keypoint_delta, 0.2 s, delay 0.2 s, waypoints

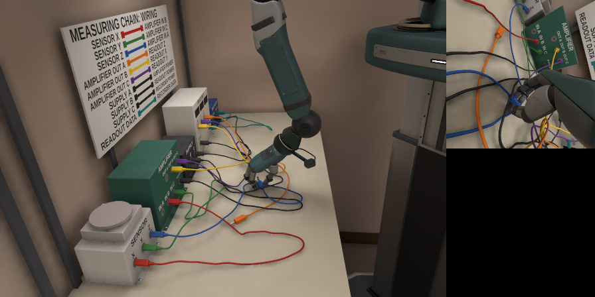R 67 547 868, -5 93 36, -99 0 -12, 15, tips 17 36 123, 25 67 126, 9 65 125. Base. Camera 567, -4 44 90, 100 9 0

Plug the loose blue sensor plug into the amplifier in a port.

R500500497504501499495501498t500500500m500500500 B500500500
